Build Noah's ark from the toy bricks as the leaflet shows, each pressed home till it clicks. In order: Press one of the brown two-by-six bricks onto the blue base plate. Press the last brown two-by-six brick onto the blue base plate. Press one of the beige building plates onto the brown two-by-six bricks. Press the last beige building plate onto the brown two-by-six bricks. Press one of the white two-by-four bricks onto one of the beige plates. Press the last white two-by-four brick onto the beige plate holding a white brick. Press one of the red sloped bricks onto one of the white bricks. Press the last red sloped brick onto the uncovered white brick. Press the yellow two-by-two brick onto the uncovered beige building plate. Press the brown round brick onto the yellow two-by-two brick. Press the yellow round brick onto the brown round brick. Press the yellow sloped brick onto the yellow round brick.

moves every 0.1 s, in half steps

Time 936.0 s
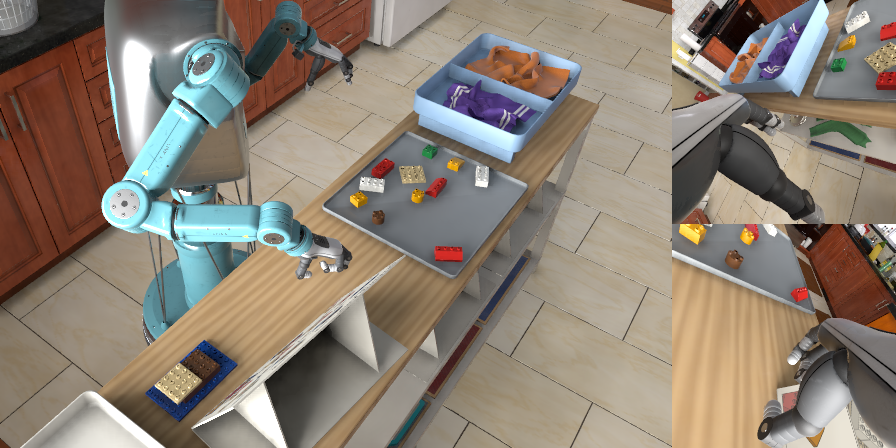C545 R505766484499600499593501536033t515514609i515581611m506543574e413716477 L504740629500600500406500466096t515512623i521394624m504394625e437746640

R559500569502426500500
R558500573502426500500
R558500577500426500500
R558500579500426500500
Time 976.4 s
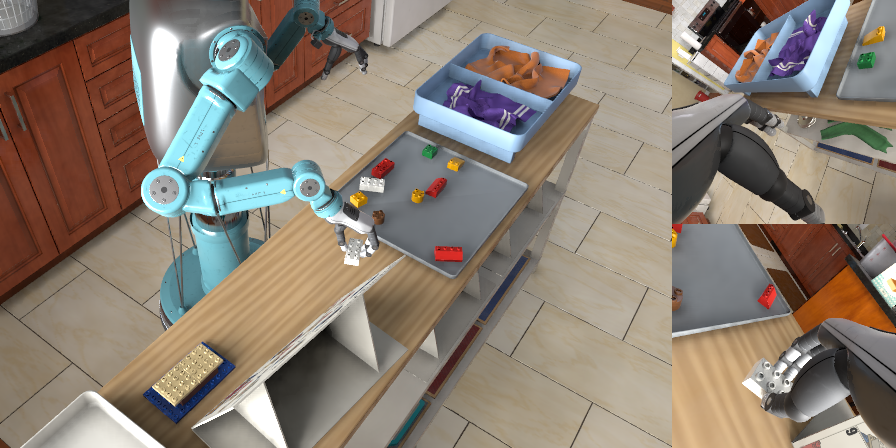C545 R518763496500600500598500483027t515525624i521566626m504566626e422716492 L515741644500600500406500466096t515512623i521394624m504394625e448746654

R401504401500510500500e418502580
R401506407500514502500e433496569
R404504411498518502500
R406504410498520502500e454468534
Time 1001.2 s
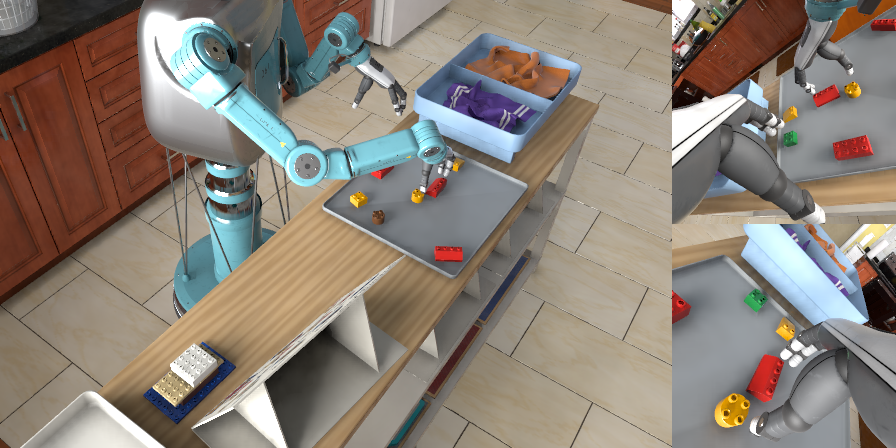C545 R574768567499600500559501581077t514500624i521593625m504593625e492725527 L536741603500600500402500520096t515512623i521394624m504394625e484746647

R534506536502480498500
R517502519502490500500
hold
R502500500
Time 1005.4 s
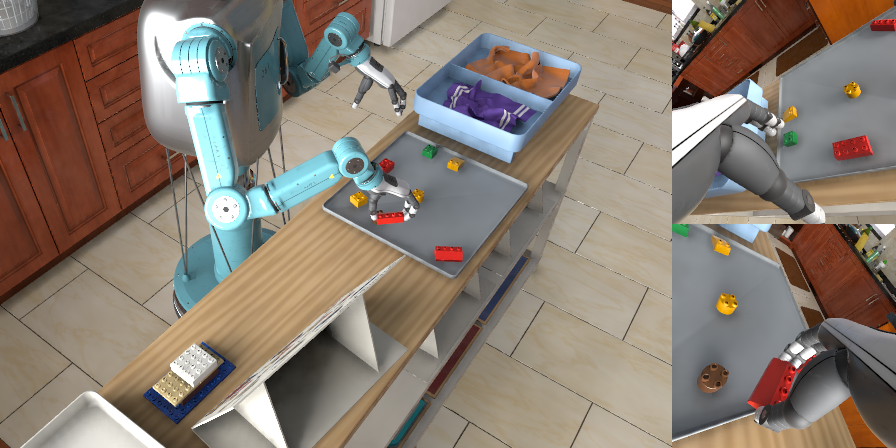C545 R540763524501600501600499508059t515510625i521584625m504584625e449737503 L536741603500600500402500520096t515512623i521394624m504394625e484746647

R413496392498572502500e410504494
R413496392498572502500
R411496392500572502500
R411496392500572502500
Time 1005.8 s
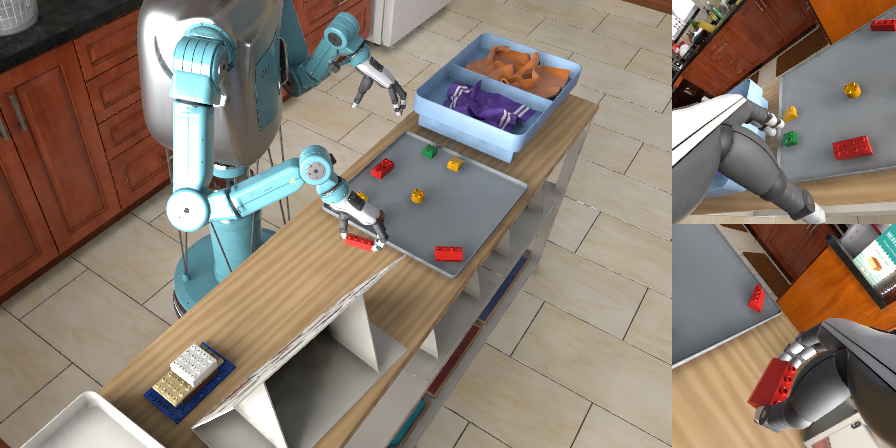C545 R522761502501600501591500458059t515510625i521584625m504584625e431738502 L536740603500600500402500520096t515512623i521394624m504394625e484746647

R409496394498574502500
R405496398498574502500
R403498401498574502500
R403502401500572502500
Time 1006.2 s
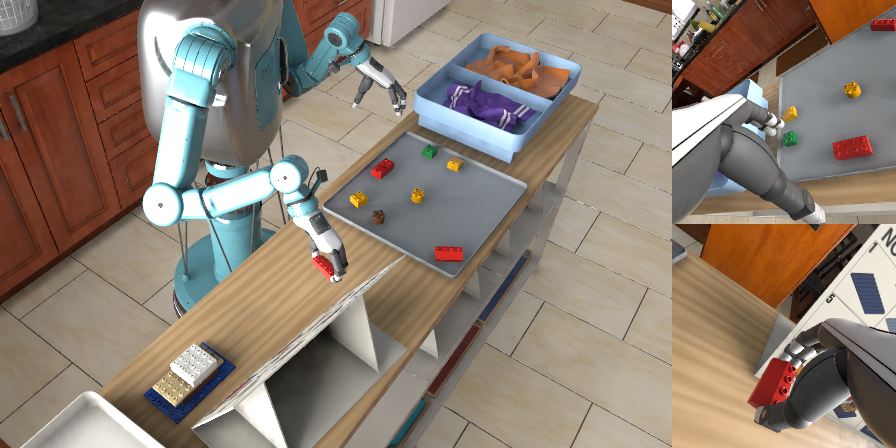C545 R503760481501600500558500418059t515510625i521584625m504584625e420738506 L536741603500600500402500520096t515512623i521394624m504394625e484746647

R403504401500572502500
R405504400498572502500
R403504403498570502500
R399504405500568502500
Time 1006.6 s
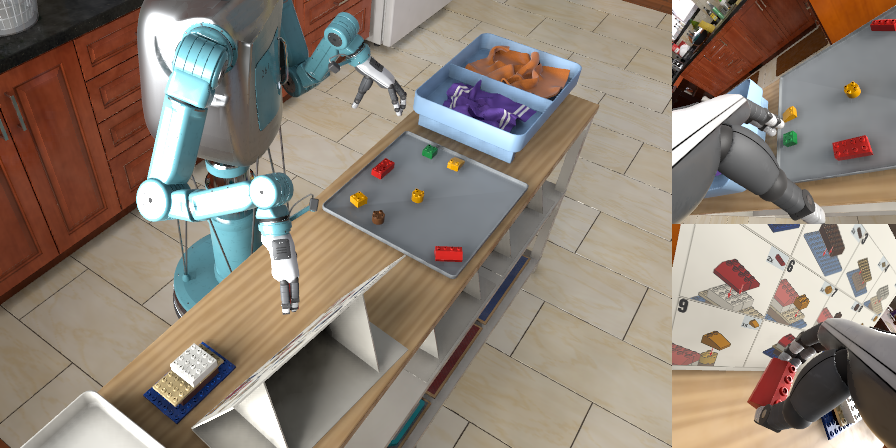C545 R486760463501600500517500401059t515510625i521584625m504584625e416739510 L536741603500600500402500520096t515512623i521394624m504394625e484746647

R397506407500564502500e496496494
R397508409500562502500e499492486
R395506407500560502500e503490482
R397504409500556502500e507488476
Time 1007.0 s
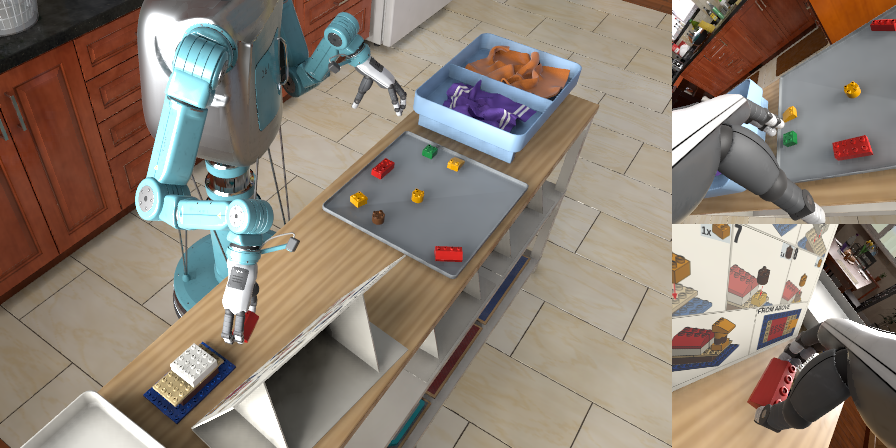C545 R462761441501600500467500406059t515510625i521584625m504584625e416738508 L536740603500600500402500520096t515512623i521394624m504394625e484746647

R408504420500548502500e507486474
R423504432500538502500
R443504449500526502500
R460504466500518502500
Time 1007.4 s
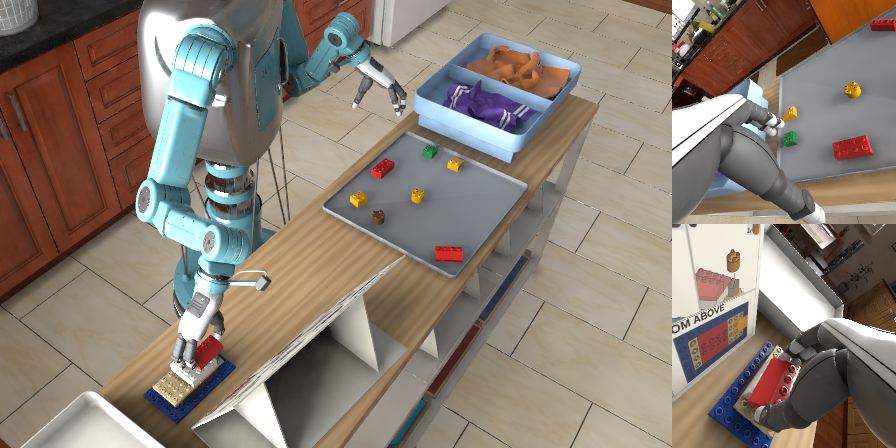C545 R446761427501600500442501418059t515510625i521583625m504584625e417735502 L536740603500600500402500520096t515512623i521394624m504394625e484746646

R479504483
hold
hold
Rt500514499i500491500m500496500
hold
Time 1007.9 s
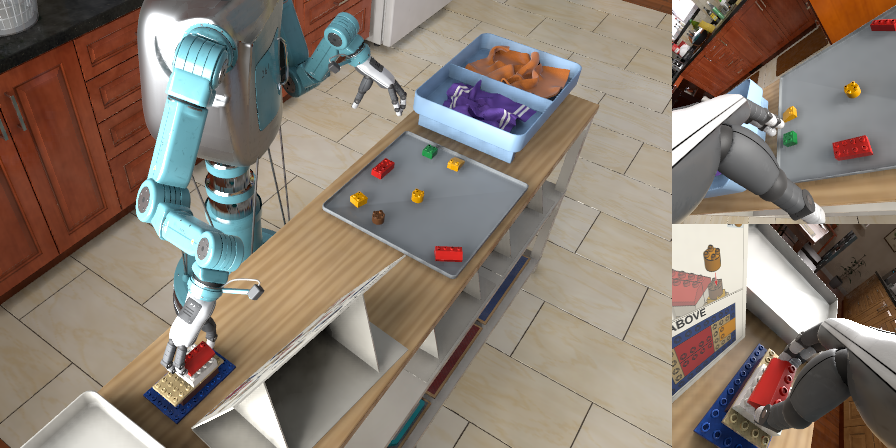C545 R444761425500600500439500421059t515510625i521584625m504584625e418734501 L536741603500600500402500520096t515512623i521394624m504394625e484746646

R500504500
R500510500
R500514500
R502516500500500498500
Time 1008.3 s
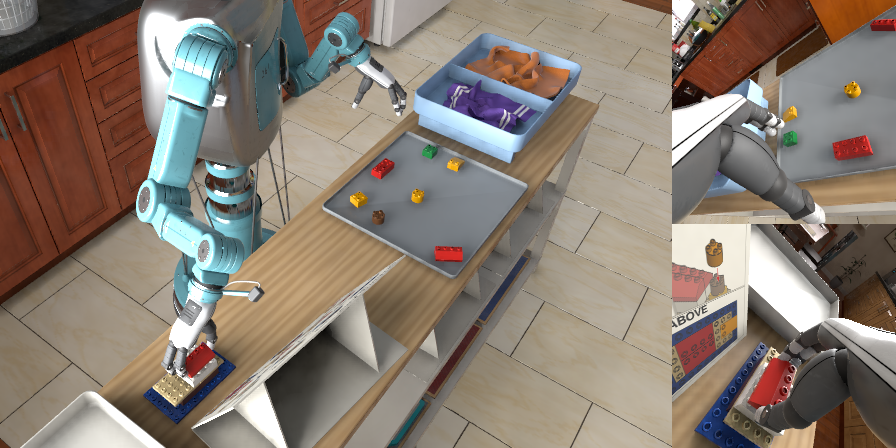C545 R444763425500600500439500421059t514510625i521584626m504585625e418735502 L536741603500600500402500520096t515512623i521394624m504394625e484746646

R502514500
R500510498
R500506498
R500504500
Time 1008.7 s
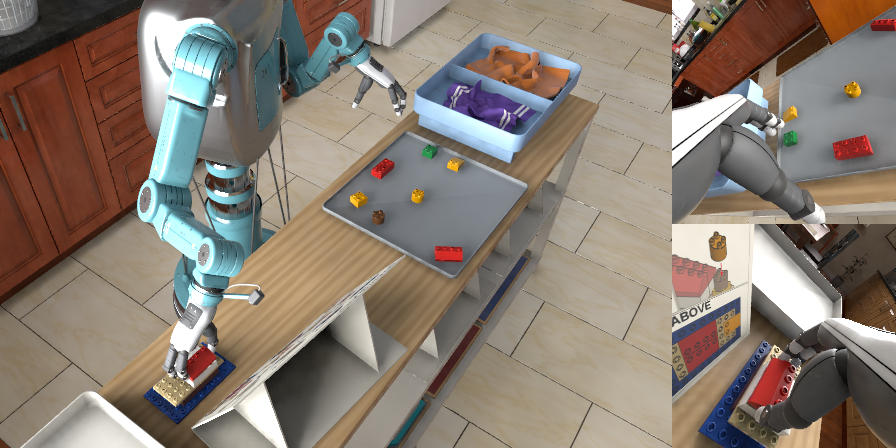C545 R444765424501600500439500421059t514510624i521584626m504584625e418735503 L536741603500600500402500520096t515512623i521394624m504394625e484746646

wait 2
R500506500t502522497i500485498m500493499
R500510500t503531494i500479497m500490499
R498516500t503532494
R498522502t503532493m500489498
R498528502i499479497
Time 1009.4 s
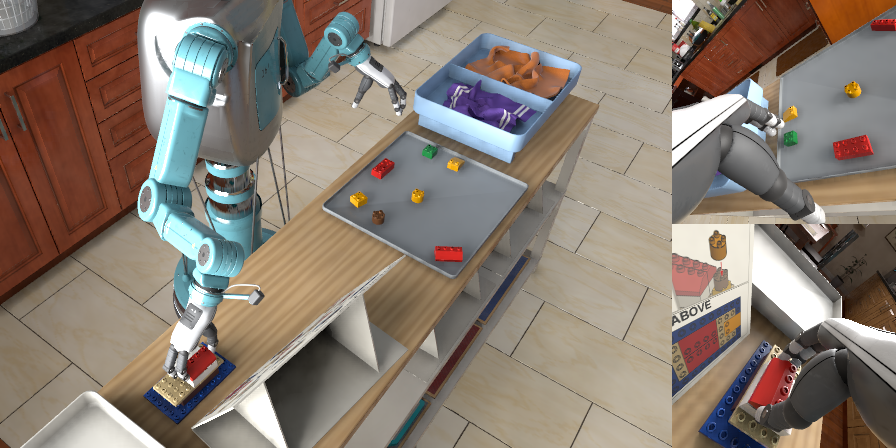C545 R444765424501600499439500421057t514511624i521583625m504584625e418735503 L536740604500600500402500520096t515512623i521394624m504394625e484746647

R498532502502500500500
R498534502
R498536502
hold
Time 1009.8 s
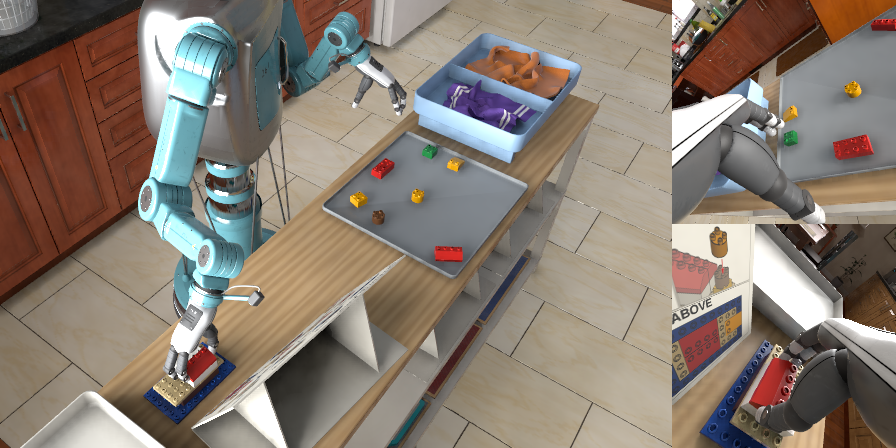C545 R444766424501600498439499421057t514510624i521582625m504583625e418736503 L536741604500600500402500520096t515512623i521394624m504394625e484746647

hold
hold
R498520502t501517499i500490500m500495500
R500510500t500501500i500500501m500500501
R500504500t500499500i500501500m500501500
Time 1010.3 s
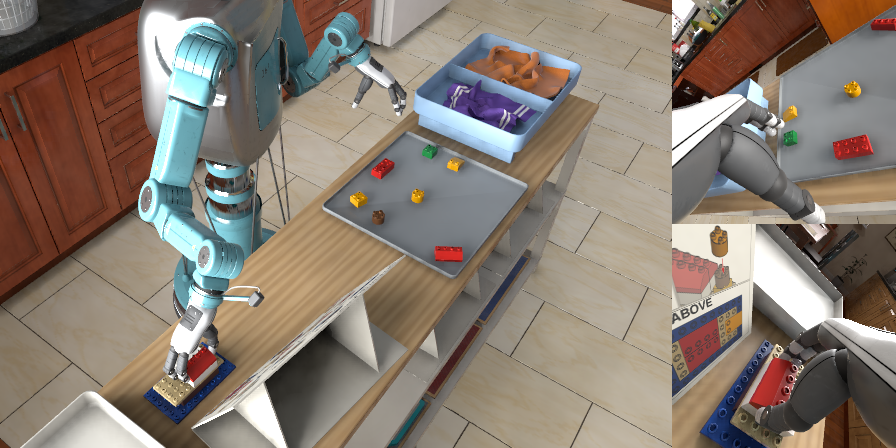C545 R444766424501600499439500421059t514509624i521583626m504584625e418736503 L536741603500600500402500520096t515512623i521394624m504394625e484746647

R500502500t500499500i500501500m500501500
R498498500t500499500i500502500m500502500
Rt500498500i500502500m500502500
R498498500t501492500i500508500m500508500
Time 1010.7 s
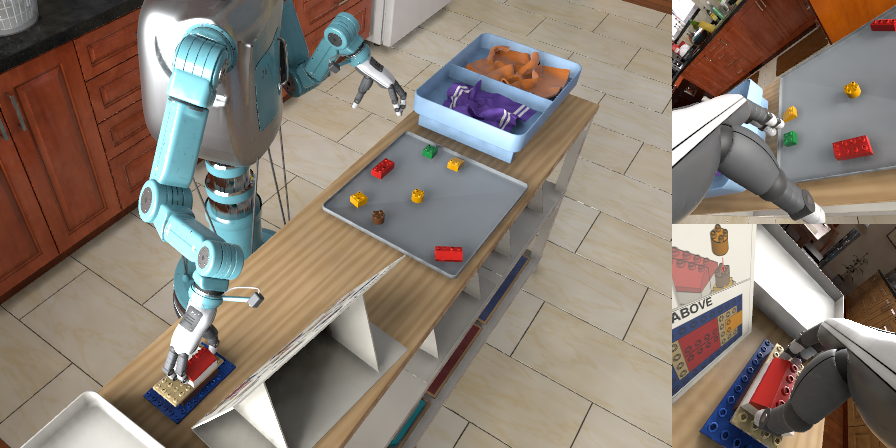C545 R444766424501600500439501421064t514507624i521585626m504586625e418736503 L536740603500600500402500520096t515512623i521394624m504394625e484746646

R500496500
R500484500t501495500
R504470502500498500500e493490488
R517458513500486500500t500500501
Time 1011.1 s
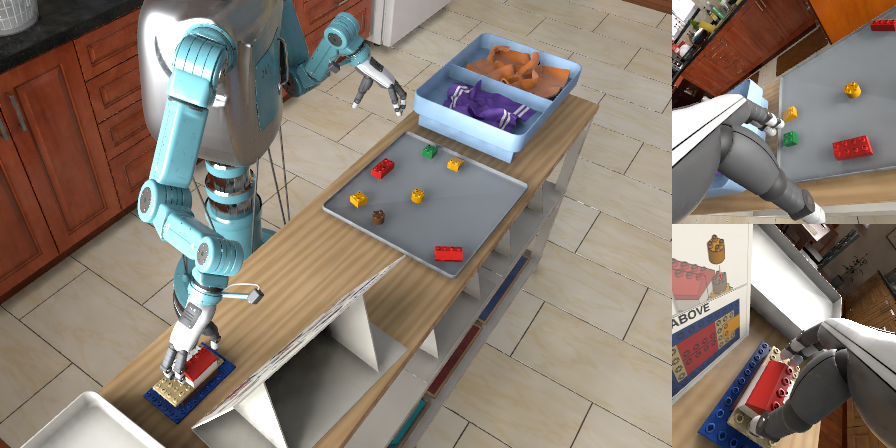C545 R444763424501600500440500420077t515500624i521592626m503593625e418735502 L536740603500600500402500520096t515512623i521394624m504394625e484746646

R536456530500472500500
R557468551500452500500t500501500
R571484567500436500500m501500500
R577496570502428500500
